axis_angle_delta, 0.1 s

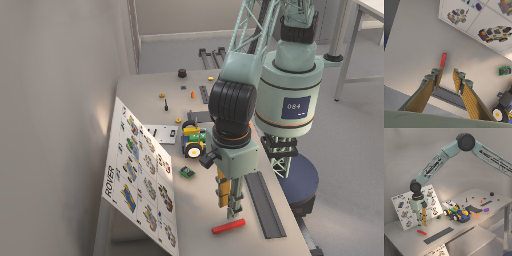R 805 -443 71, -3 1 -100, -94 -34 2, 36. Base. Camera 1445 -586 798, -81 6 -58, 9 100 -3

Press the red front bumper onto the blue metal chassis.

position: 2.6 -0.3 -1.1; rotation: -0.14 -0.29 -0.95 5.0; gripper: 3.3
base: 0.0 0.0 0.0
